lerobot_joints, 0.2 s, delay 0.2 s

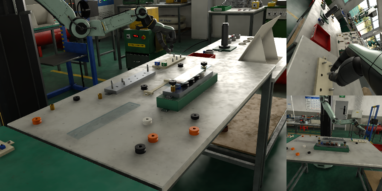R joints -68 32 70 -17 -57 -4, 402 664 68, 36 -2 -93, 34 93 11, 0, tips 19 43 148, 22 66 150, 8 53 77, -13 50 69. Torso joints 655. Base. Camera 1359 -638 435, -63 69 -37, 75 65 -6
{"j1.pos": -68.4, "j2.pos": 31.6, "j3.pos": 70.0, "j4.pos": -17.4, "j5.pos": -57.4, "j6.pos": -3.9, "grip.pos": 0, "thumb_x.pos": 19.2, "thumb_y.pos": 43.2, "thumb_z.pos": 148.4, "index_x.pos": 21.9, "index_y.pos": 65.6, "index_z.pos": 150.4, "middle_x.pos": 8.3, "middle_y.pos": 53.4, "middle_z.pos": 76.9, "ring_x.pos": -13.4, "ring_y.pos": 50.4, "ring_z.pos": 69.0, "t1.pos": 655.3, "forward.pos": 0.0, "left.pos": 0.0, "turn_left.pos": 0.0}

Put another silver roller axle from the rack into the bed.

{"j1.pos": -68.5, "j2.pos": 31.6, "j3.pos": 70.7, "j4.pos": -17.4, "j5.pos": -58.2, "j6.pos": -4.0, "grip.pos": 0, "thumb_x.pos": 20.8, "thumb_y.pos": 50.3, "thumb_z.pos": 146.4, "index_x.pos": 23.0, "index_y.pos": 58.5, "index_z.pos": 148.1, "middle_x.pos": 8.3, "middle_y.pos": 53.4, "middle_z.pos": 76.8, "ring_x.pos": -13.3, "ring_y.pos": 49.6, "ring_z.pos": 69.4, "t1.pos": 655.3, "forward.pos": -0.1, "left.pos": 0.0, "turn_left.pos": 0.0}
